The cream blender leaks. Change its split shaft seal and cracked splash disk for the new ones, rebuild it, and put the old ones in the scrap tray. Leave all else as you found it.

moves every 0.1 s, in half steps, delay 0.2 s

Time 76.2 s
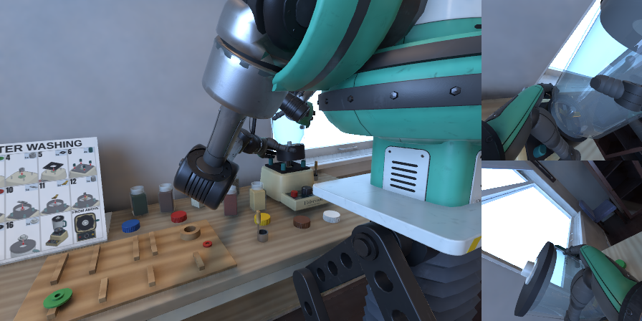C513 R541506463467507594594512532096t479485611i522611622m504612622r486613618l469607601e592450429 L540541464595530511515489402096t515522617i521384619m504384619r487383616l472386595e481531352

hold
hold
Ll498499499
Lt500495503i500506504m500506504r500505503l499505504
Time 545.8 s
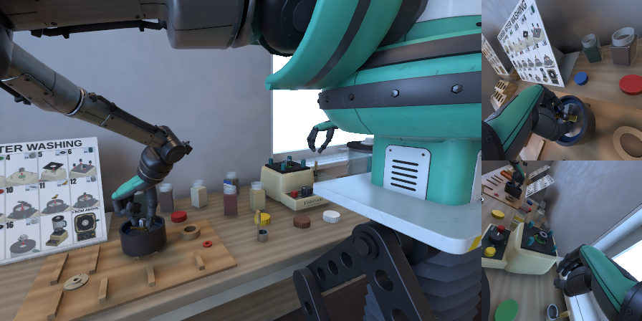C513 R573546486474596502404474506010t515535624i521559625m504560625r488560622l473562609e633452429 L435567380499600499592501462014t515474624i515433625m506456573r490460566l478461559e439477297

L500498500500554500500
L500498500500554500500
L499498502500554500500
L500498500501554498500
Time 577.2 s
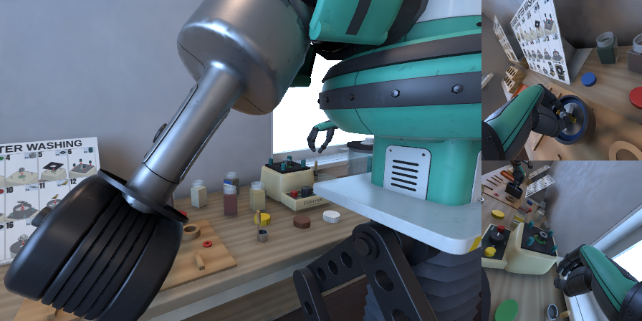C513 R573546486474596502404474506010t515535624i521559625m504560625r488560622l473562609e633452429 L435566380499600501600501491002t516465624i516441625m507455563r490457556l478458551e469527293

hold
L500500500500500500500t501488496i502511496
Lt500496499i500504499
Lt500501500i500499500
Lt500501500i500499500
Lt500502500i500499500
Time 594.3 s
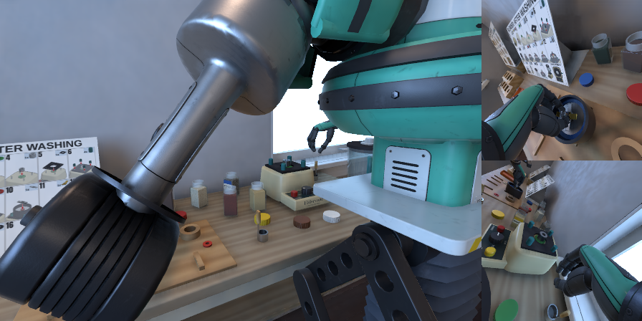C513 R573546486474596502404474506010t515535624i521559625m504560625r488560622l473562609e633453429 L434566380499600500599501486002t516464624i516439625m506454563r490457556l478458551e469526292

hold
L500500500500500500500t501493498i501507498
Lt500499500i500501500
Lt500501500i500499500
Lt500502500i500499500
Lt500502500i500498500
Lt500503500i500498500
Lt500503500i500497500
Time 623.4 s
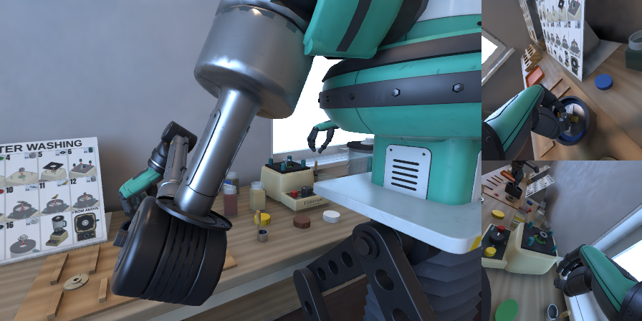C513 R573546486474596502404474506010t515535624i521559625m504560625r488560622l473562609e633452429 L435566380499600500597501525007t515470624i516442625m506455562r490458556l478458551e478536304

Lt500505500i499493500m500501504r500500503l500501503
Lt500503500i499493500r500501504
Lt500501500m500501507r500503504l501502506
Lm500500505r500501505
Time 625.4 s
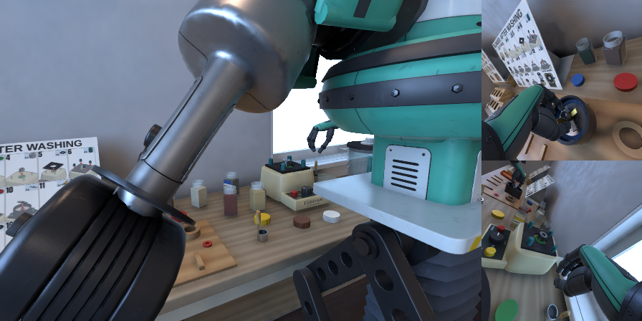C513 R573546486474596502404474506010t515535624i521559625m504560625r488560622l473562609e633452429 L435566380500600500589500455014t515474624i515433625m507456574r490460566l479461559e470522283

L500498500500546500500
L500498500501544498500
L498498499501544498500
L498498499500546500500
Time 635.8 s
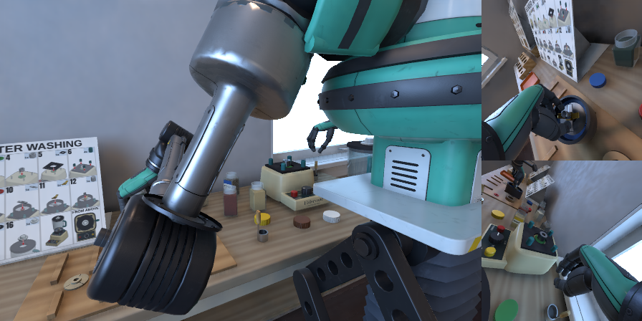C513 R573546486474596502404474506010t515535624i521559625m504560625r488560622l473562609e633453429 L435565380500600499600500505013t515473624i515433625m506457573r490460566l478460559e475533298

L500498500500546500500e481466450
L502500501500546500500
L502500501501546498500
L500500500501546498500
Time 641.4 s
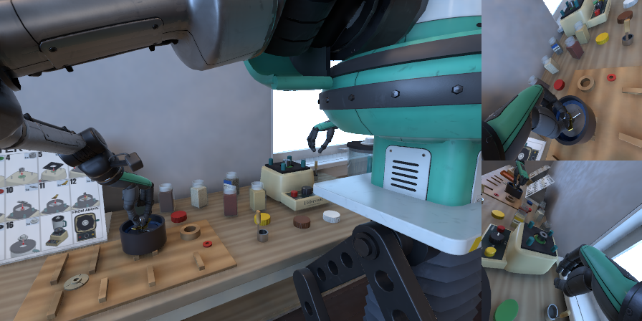C513 R573546486474596502404474506010t515535624i521559625m504560625r488560622l473562609e633453429 L435566380499600500472499404004t514468624i516443625m507455563r490457556l478458551e450493282

L501502498500460500500
L501502498500460500500
L501502498500462500500
L501502498500462500500t504486496i502512496
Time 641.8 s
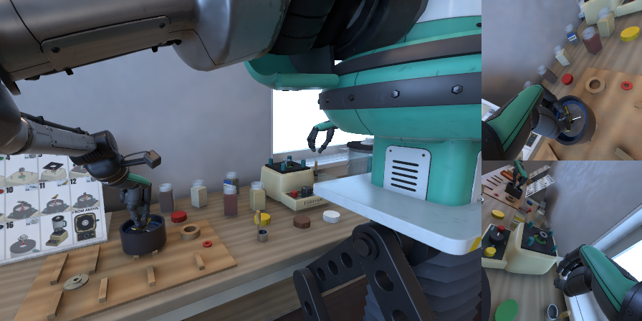C513 R573546486474596502404474506010t515535624i521559625m504560625r488560622l473562609e633453429 L435566380499600500499500400004t514468624i516443625m507455563r490457556l478458551e453494278

L501502498500462500500
L501502498500460500500
L501502498500460500500
L501502498500460500500
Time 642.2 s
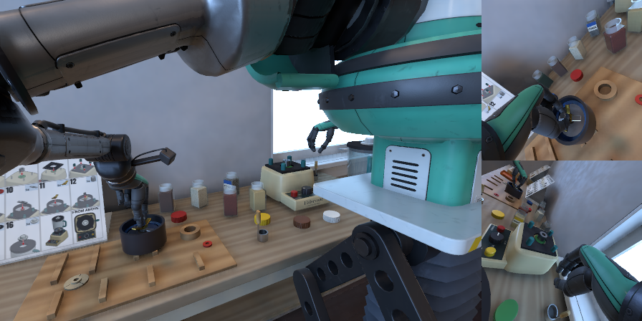C513 R573546486474596502404474506010t515535624i521559625m504560625r488560622l473562609e633453429 L435566380499600500525500403003t514467624i516442625m507455563r490457556l478458551e457499276

L501502498500462500500
L501502498500462500500
L501502498500460500500
L501502498500460500500
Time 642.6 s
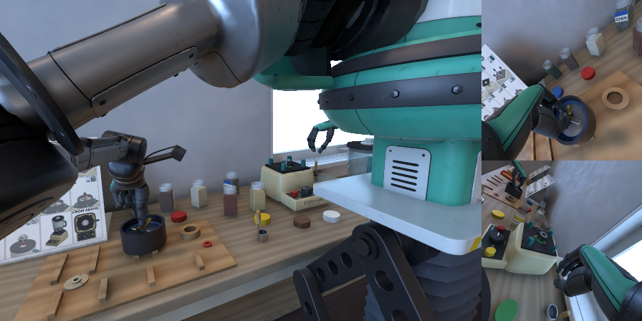C513 R573546486474596502404474506010t515535624i521559625m504560625r488560622l473562609e633452429 L435566380500600500550500413003t514467624i516442625m507455563r490457556l478458551e461507276

L501502498498462499500
L500502500497462501500
L500502500499462502500
L500502500500460500500t504487495
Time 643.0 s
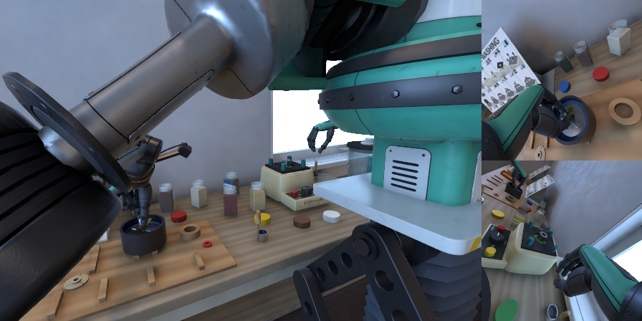C513 R573546486474596502404474506010t515535624i521559625m504560625r488560622l473562609e633452429 L435566380500600500572500430003t515467624i516442626m507455563r490457556l478458551e465514279

L501502498500460500500
L500502500500462500500
L500502500500462500500
L500500500498462499500
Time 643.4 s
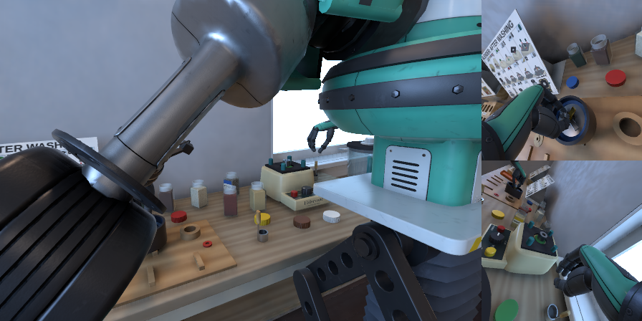C513 R573546486474596502404474506010t515535624i521559625m504560625r488560622l473562609e633452429 L435566380499600500588501453003t516467623i516442625m507455563r490457556l478458551e469521284

L501502498498462499500
L502502501500462500500
L500502500500462500500
L500502500500462500500
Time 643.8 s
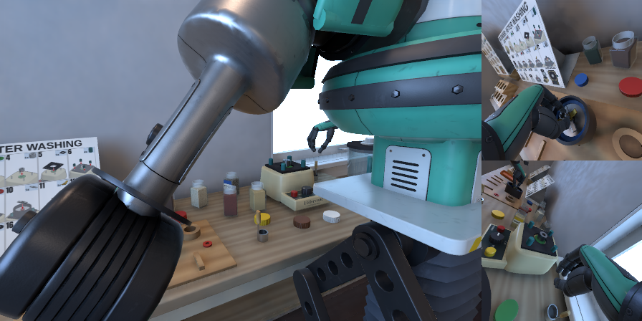C513 R573546486474596502404474506010t515535624i521559625m504560625r488560622l473562609e633452429 L435566380499600500597501477003t517467623i516443625m507455563r490457556l478458551e471527290

L500502500498462499500
L500502500498462499500
L500502500500462500500
L500500500500468500500
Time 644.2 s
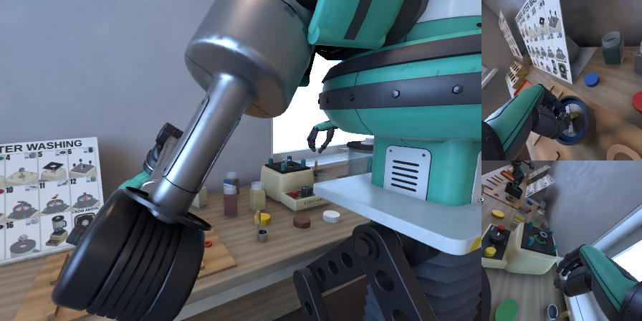C513 R573546486474596502404474506010t515535624i521559625m504560625r488560622l473562609e633452429 L435566380499600500600501507003t517467623i516443625m507455563r490457556l478458551e474532299

L500502500500478500500
L500502500498488499500
hold
hold
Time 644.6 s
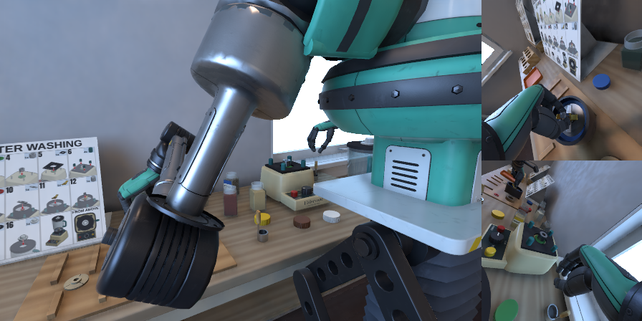C513 R573546486474596502404474506010t515535624i521559625m504560625r488560622l473562609e633452429 L435566380499600500597501524003t517467623i516443625m507455563r490457556l478458551e476535304

L500502500500500500500t501487496
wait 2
Lt501493499i501507498
Lt501500500i500501500
Lt500501500i500499500
Lt500501500i500498500
Lt500502500
Lt500503500i499498500
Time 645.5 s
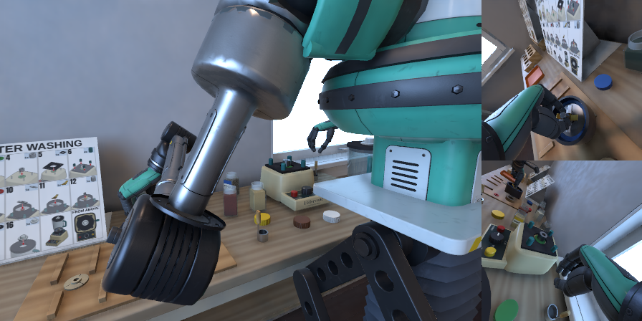C513 R573546486474596502404474506010t515535624i521559625m504560625r488560622l473562609e633453429 L435566380499600500597501525006t516469624i516441626m507455563r490457556l478458551e476535304

Lt500506500i499492499m500501504r500501504l500501503
Lt499504500
Lt499501500i500495500m500501508r500502506l501502506
Lr500500504l500501503
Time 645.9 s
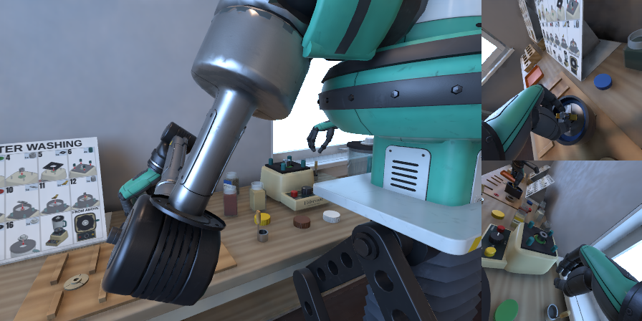C513 R573546486474596502404474506010t515535624i521559625m504560625r488560622l473562609e633452429 L435566380499600500597501525014t516474624i515434625m507456566r490458559l478459553e476535304

Lm500499504r500499503l500500503
Lm500500502r500500502l500500502
L500498500500504500500m499500502
L501498498500510500500r500501501l501500502
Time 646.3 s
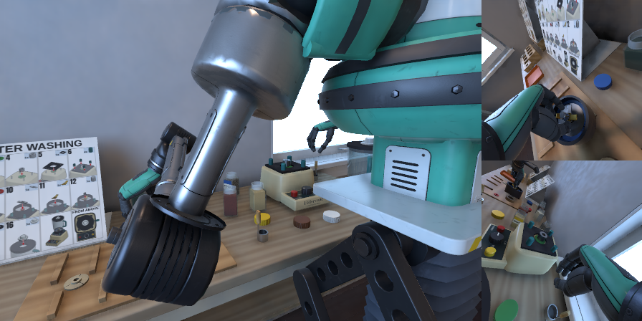C513 R573546486474596502404474506010t515535624i521559625m504560625r488560622l473562609e633452429 L435566380499600500597501525014t515473624i515432626m507456572r490458563l478460557e476535304

L499498497500518500500m500500502r500501501
L500500500500530500500r500501501
L500498500500540500500r500501501
L500498500500546500500r500500501l500501500
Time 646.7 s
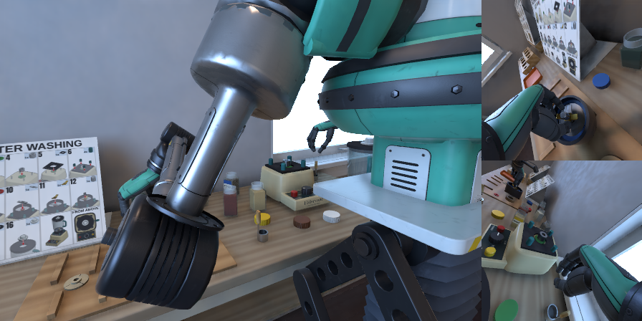C513 R573546486474596502404474506010t515535624i521559625m504560625r488560622l473562609e633453429 L435566380499600500599501513014t515473624i515432626m506457574r490460565l479460559e475533300

L500498500500546500500
L500500500500546500500e481468453
L500498500500546500500e480464455
L500498500501546498500
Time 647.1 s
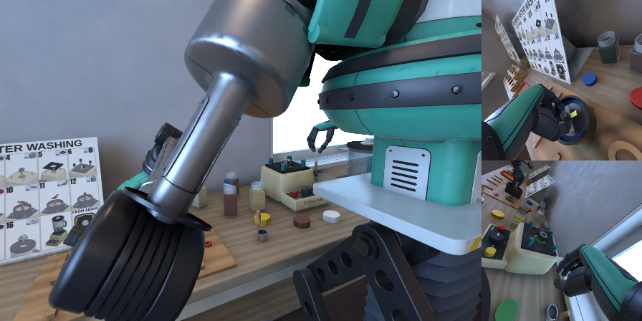C513 R573546486474596502404474506010t515535624i521559625m504560625r488560622l473562609e633453429 L435566380499600499599501485014t515473624i515432626m506457574r490460566l479461559e472528291

L502498501501546498500
L500500500500546500500
L500498500500546500500
L500498500500546500500
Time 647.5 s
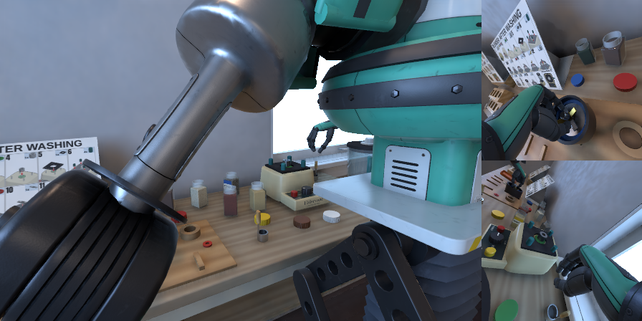C513 R573546486474596502404474506010t515535624i521559625m504560625r488560622l473562609e633453429 L435566380500600499589500454014t515473624i515432626m506457574r490460566l479461559e469521283

L500498500501546498500
L499498502501546498500
L497498501500546500500e474452482
L498500499500546500500e471450485
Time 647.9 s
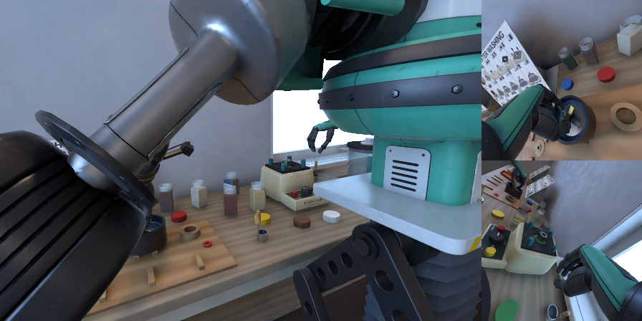C513 R573546486474596502404474506010t515535624i521559625m504560625r488560622l473562609e633453429 L435565380500600499569500428014t515473624i515432626m506457574r490460566l479461559e465513278

L500500500500546500500
L500500500501546498500
L499496502501546498500
L498498499500546500500
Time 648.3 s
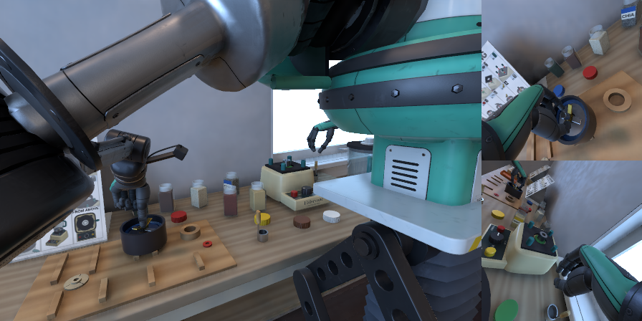C513 R573546486474596502404474506010t515535624i521559625m504560625r488560622l473562609e633453429 L435565380499600499542499409014t515473624i515432626m506457574r490460566l479461559e459504276

L500498500500546500500
L500498500500546500500
L499498502500546500500
L500498500500548500500
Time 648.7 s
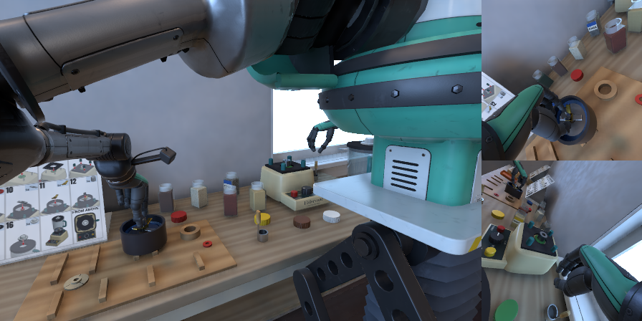C513 R573546486474596502404474506010t515535624i521559625m504560625r488560622l473562609e633452429 L435565380499600500511500401014t515473624i515432626m506457574r490460566l479461559e454496277

L500498500499548497500
L500498500499546497500
L500498500500546500500
L502498501500544500500
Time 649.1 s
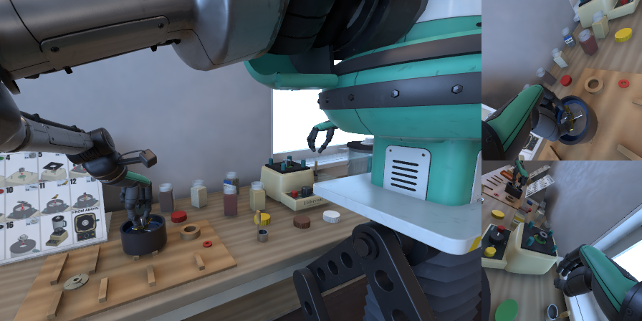C513 R573546486474596502404474506010t515535624i521559625m504560625r488560622l473562609e633452429 L435565380500600499478499402014t515473624i515432626m506457574r490460566l479461559e450492282

L500498500500538500500
L500498500500526500500
L500500500500516500500e491490513
Le493490507
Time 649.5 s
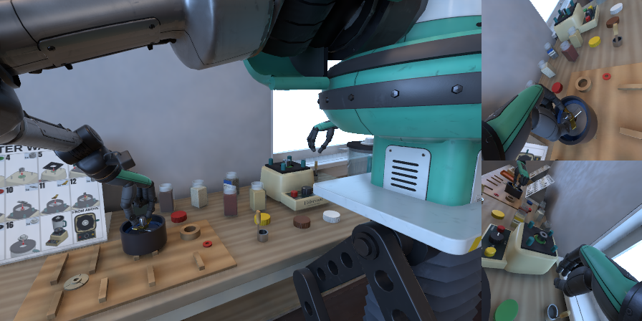C513 R573546486474596502404474506010t515535624i521559625m504560625r488560622l473562609e633452429 L434564380499600500451499413014t515473624i515432626m506457574r490460566l479461559e446491286

hold
hold
L500498500
Lt500499501i500503500
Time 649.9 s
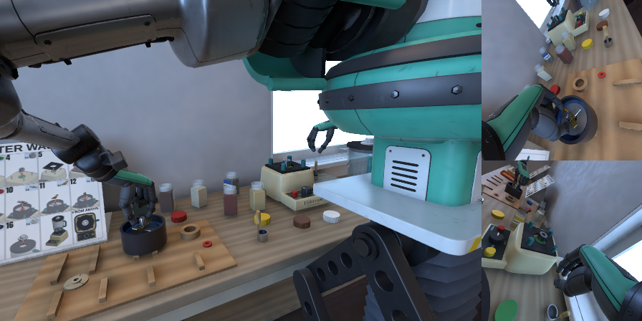C513 R573546486474596502404474506010t515535624i521559625m504560625r488560622l473562609e633453429 L434565380499600500447499415014t515473624i515432626m506457574r490460566l479461559e446490287

L502500497t500497501i500505500
Lt500496500i500505500
Lt500494500i500506500
Lt500495500i501506500
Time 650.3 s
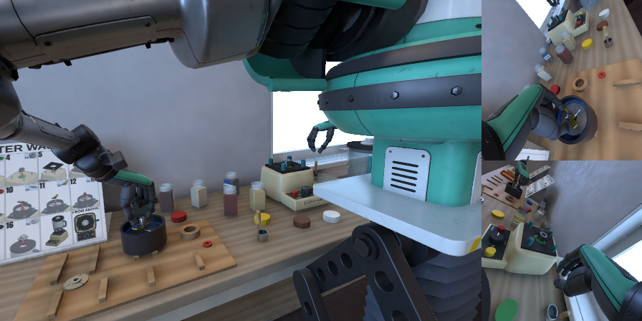C513 R573546486474596502404474506010t515535624i521559625m504560625r488560622l473562609e633453429 L435565380499600500447499415010t515472625i515436626m506457574r490460566l479461559e446490287

L501500498500494500500t500495500i501506500
L501500498500488500500t500497499i500504499
L501502498500480500500t501492497i501508497m500500498r500500499l500499499
L500502500500472500500t502487496i502514495m500500497r500500497l501500497
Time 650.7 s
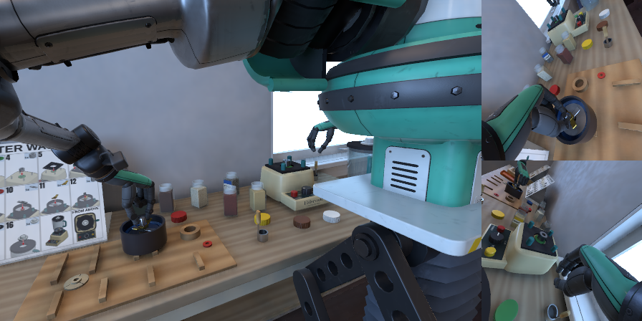C513 R573546486474596502404474506010t515535624i521559625m504560625r488560622l473562609e633453429 L435564380499600500450499414005t515468625i516440626m506457574r490460566l479461559e447491286

L500500500500464500500t502485495i502514494m500500497l501500497
L501500498500462500500t502485495i502514495m500500497r500500497l501500497
L501502498500462500500m500500497r500500497
L500502500500462500500m500500497r500500497l500500498
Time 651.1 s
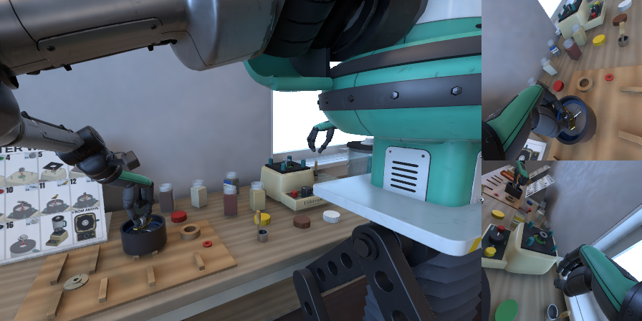C513 R573546486474596502404474506010t515535624i521559625m504560625r488560622l473562609e633453429 L435565380500600499469499405003t514467624i516442625m507456571r490460563l479461556e449492282

L500502500500460500500t503486496m500500497r500500497l500500498
L500502500500460500500
L500502500502462501500m500500497r500499497l500499498
L500502500502462501500
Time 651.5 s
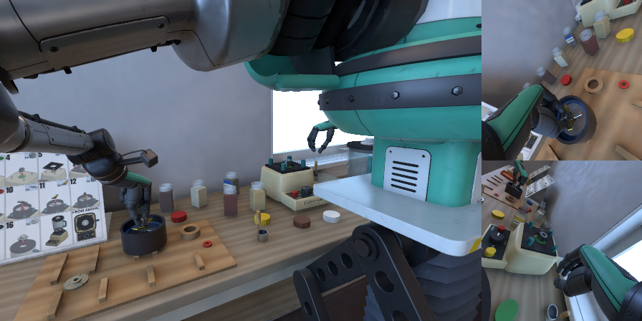C513 R573546486474596502404474506010t515535624i521559625m504560625r488560622l473562609e633453429 L435565380500600499495499400003t514467624i516442625m507456568r490460559l479461554e452494278

L500502500500462500500m500500497
L500502500500462500500r499499499l500499499
L500502500500462500500
L500502500500460500500t503485495m500499498r500499499l500499499
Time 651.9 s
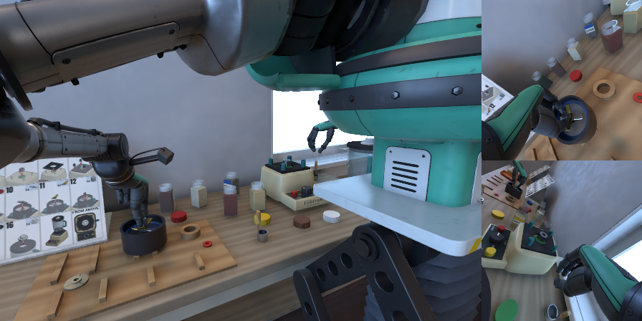C513 R573546486474596502404474506010t515535624i521559625m504560625r488560622l473562609e633453429 L435565380500600500522500402003t515467624i516442625m507456565r490459557l479460552e456498276

L500502500500460500500
L502502501499462502500
L502502501499462502500
L500502500500462500500
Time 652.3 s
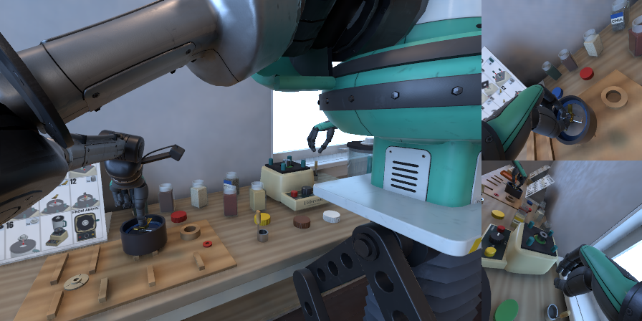C513 R573546486474596502404474506010t515535624i521559625m504560625r488560622l473562609e633453429 L435565380500600500548500412003t515467624i516442625m507455562r490458556l478459551e460505276

L500502500500462500500
L500502500498462499500
L500502500498460499500
L500502500500460500500
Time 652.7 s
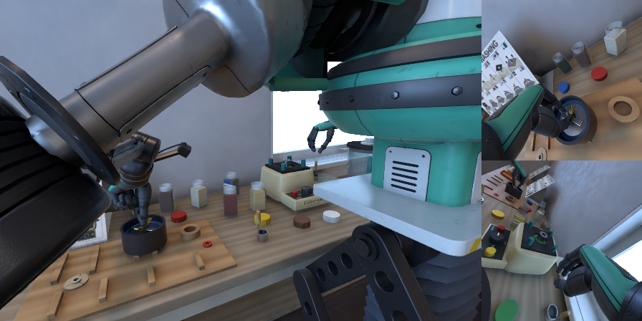C513 R573546486474596502404474506010t515535624i521559625m504560625r488560622l473562609e633453429 L435565380499600500572500430003t515467624i516442625m507455562r490458556l478459551e464513278

L500502500500462500500
L500502500500462500500
L500502500500462500500
L500502500499462502500r499499499
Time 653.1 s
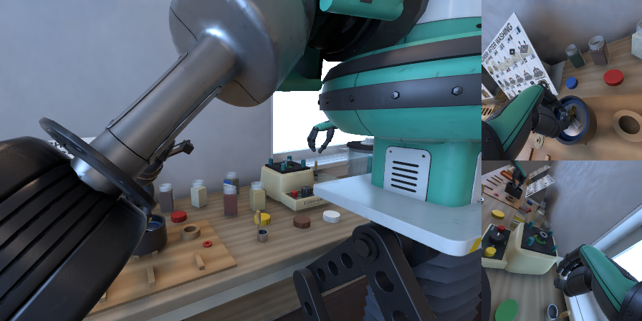C513 R573546486474596502404474506010t515535624i521559625m504560625r488560622l473562609e633453429 L435565380500600500586500449003t515467624i516442625m507455562r490458556l478459551e467520283

L500502500497462501500
L500502500498462499500
L498502499500462500500
L498502499500462500500
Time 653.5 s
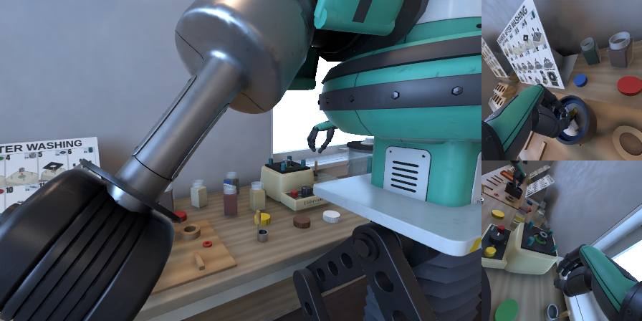C513 R573546486474596502404474506010t515535624i521559625m504560625r488560622l473562609e633453429 L435565380499600500597501474003t515467624i516442625m507455562r490457556l478459551e470526290

L497502501500462500500
L499502502498462499500
L500502500498462499500
L500502500500466500500
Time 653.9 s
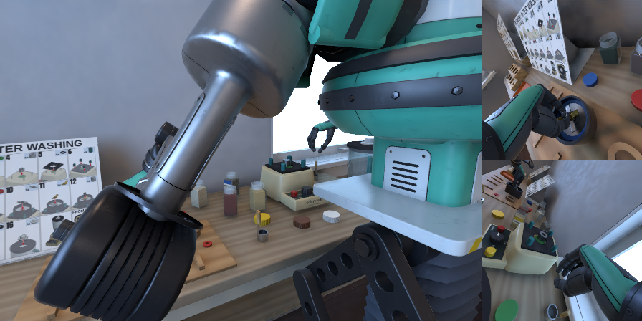C513 R573546486474596502404474506010t515535624i521559625m504560625r488560622l473562609e633453429 L435565380499600501600501501003t515467624i516442625m507455562r490457556l478459551e472531297

L500502500500474500500
L500502500500482500500
hold
hold
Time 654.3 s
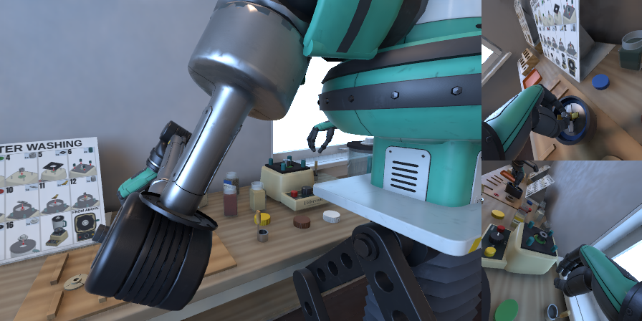C513 R573546486474596502404474506010t515535624i521559625m504560625r488560622l473562609e633453429 L435565380499600500597501522003t515466624i516442625m507455562r490457556l478459551e474534303

hold
L500498500
hold
L500496500t504488496i502511496
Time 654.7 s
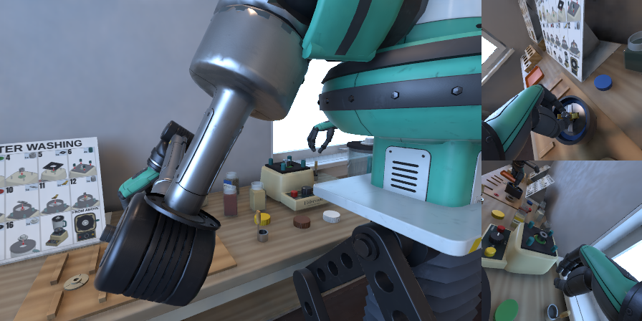C513 R573546486474596502404474506010t515535624i521559625m504560625r488560622l473562609e633453429 L435565380499600500597501525003t515466624i516442625m507455562r490457556l478459551e475534304

L500494500t503492498i501507498
L500492500t503493499i501505499m500500501r500500501l500500501
Lt501494498m500500502
Lt500494499i501507498r500500501
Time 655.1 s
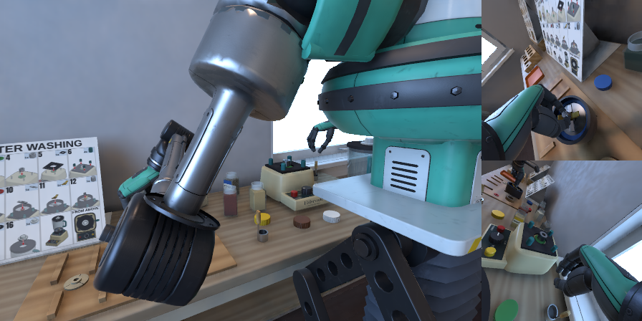C513 R573546486474596502404474506010t515535624i521559625m504560625r488560622l473562609e633453429 L435565380499600500597501524003t517467624i516441626m507455563r490457556l478458551e474534304

Lt499494498r500500501l501500501
hold
hold
hold
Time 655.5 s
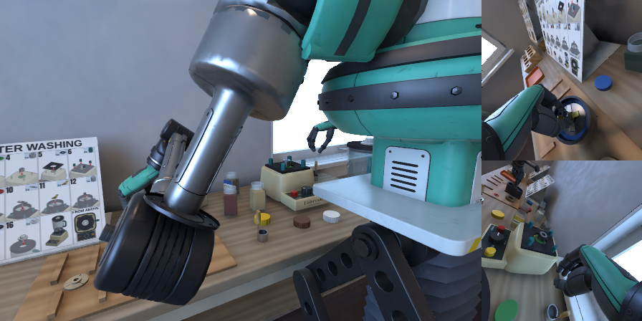C513 R573546486474596502404474506010t515535624i521559625m504560625r488560622l473562609e633453429 L435564381499600500597501524004t517467624i516441626m507455564r490458557l478458552e474534304

hold
hold
L500496500
hold
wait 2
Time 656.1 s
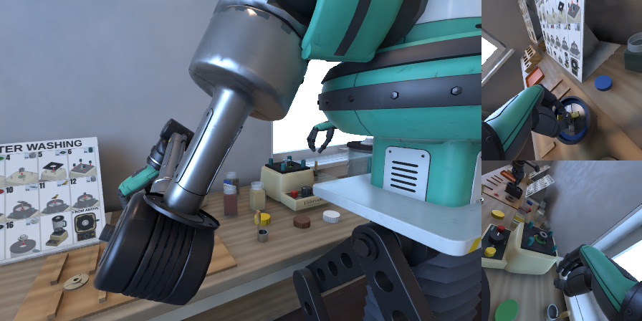C513 R573546486474596502404474506010t515535624i521559625m504560625r488560622l473562609e633453429 L435564381499600500597501524004t517467624i516441626m507455564r490458558l478458552e474534304

hold
L500500500
L498502499
L500504500
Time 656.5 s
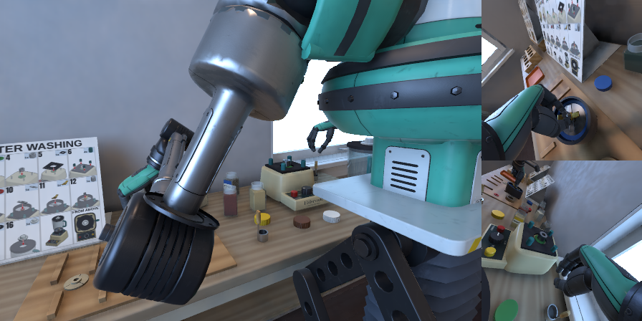C513 R573546486474596502404474506010t515535624i521559625m504560625r488560622l473562609e633453429 L435564381499600500597501524004t517467624i516441626m507455564r490458558l478458552e474534304

L500504500
Lt499494499m500500501
hold
hold
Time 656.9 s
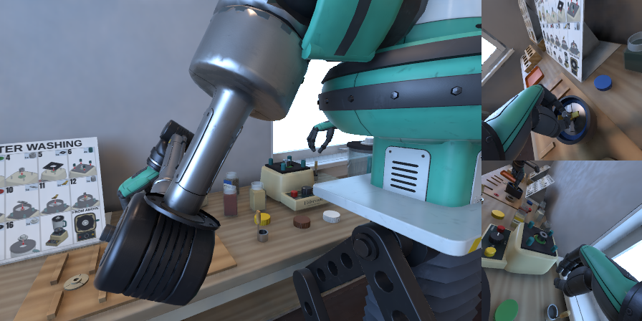C513 R573546486474596502404474506010t515535624i521559625m504560625r488560622l473562609e633453429 L435565381499600500597501524005t516467624i516441626m507455565r490458558l478458552e475534304

Lt500497499i501504499
Lt500500499i500501500m500500499
Lt500501500i500499500
Lt500502500i500498500
Lt500502500i500498500
Lt500503500i499497500
Lt500505500i499493500m500500502r500501502l500501502
Lt499504500m499499504r500502504l500500503
Lm499501506r500501502l500502505
